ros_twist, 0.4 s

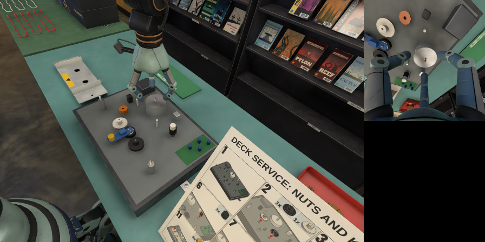R 394 70 927, 0 0 -100, 100 -8 0, 62, tips 0 -40 147, 33 19 147, -34 20 146. Base. Camera 138 -286 1295, 49 45 -75, 72 -69 6

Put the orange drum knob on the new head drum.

twist: {linear: {x: -0.082, y: 0.064, z: 0.005}, angular: {x: 0.00, y: 0.00, z: 0.00}}
gripper: {position: 0.050}
thumb: {thumb_x: 0.000, thumb_y: 0.019, thumb_z: 0.000}
index: {index_x: -0.011, index_y: -0.007, index_z: 0.000}
middle: {middle_x: 0.011, middle_y: -0.006, middle_z: 0.000}
cmd_vel: {linear: {x: 0.000, y: 0.000}, angular: {z: 0.000}}
